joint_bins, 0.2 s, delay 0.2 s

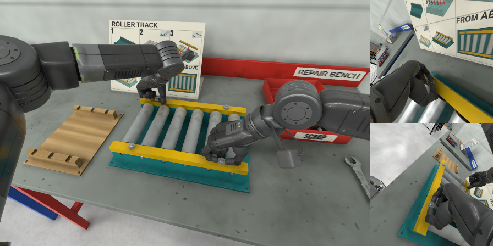R joints 109 37 -98 112 107 -49 -18, 417 -12 68, -1 0 -100, 3 100 0, 6, tips 17 31 107, 18 62 108, 7 43 74, -10 40 66, -21 39 60. L joints 116 26 -115 78 73 -88 109, 637 233 68, 0 0 -100, -53 -85 0, 6, tips 18 -31 107, 18 -61 108, 7 -43 74, -10 -40 66, -21 -39 60. Torso joints 183. Base. Camera 162 18 459, 69 16 -71, 20 -98 -3

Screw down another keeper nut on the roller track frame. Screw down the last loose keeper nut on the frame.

128 128 128 128 128 128 128 4 128 129 127 129 124 127 128 128 126 128 128 126 128 128 127 128 128 128 128 128 128 128 0 128 126 127 129 133 126 128 128 127 128 128 126 128 128 127 128 128 128 128
